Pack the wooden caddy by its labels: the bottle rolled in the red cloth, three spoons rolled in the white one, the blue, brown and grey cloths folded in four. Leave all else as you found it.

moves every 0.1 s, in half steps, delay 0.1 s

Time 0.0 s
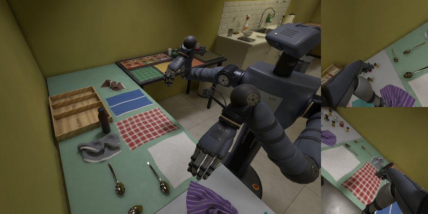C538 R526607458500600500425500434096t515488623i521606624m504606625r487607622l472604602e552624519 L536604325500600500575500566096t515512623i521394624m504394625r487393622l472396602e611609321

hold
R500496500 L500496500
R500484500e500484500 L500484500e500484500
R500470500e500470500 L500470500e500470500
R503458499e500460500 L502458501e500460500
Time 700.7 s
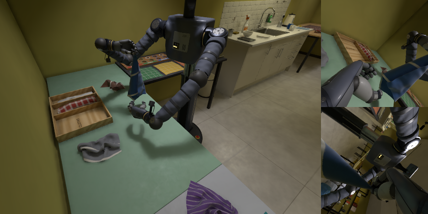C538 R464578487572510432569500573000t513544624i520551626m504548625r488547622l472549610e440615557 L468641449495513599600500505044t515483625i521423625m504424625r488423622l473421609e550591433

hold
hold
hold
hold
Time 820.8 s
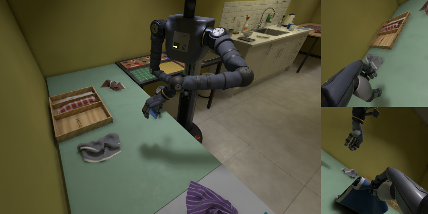C538 R495654476433560456451420465000t517540625i524555627m505554627r487547622l472549610e489640570 L492634415493600496600508505034t515478624i521429625m504429625r487428622l472427609e599581420

R466480496499500502500
R465480498498502504500
R463480497
R463482497497500501500
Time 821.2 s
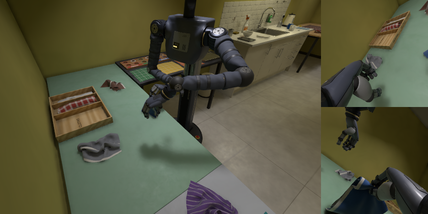C538 R486649475432559456452419466000t517540625i524555627m505554627r487547622l472549610e484640571 L492634415493600496600508505034t515478624i521429625m504429625r487428622l472427609e599581420

R465484498497500501500
R469486499
R478490500499500502500
R487494500e483496498
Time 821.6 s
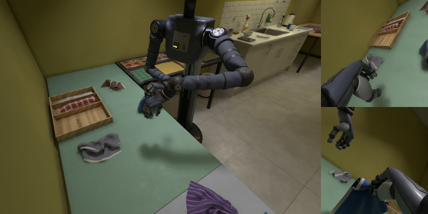C538 R481646475432558455453418467000t517540625i524555627m505554627r487547622l472549610e480639572 L492634415493600496600508505034t515478624i521429625m504429625r487428622l472427609e599581420

R493496501
hold
R500500500
hold
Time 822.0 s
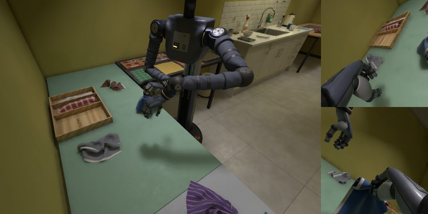C538 R480646475432557455453418467000t517540625i524555627m505554627r487547622l472549610e478638572 L492634415493600496600508505034t515478624i521429625m504429625r487428622l472427609e599581420

hold
hold
hold
hold
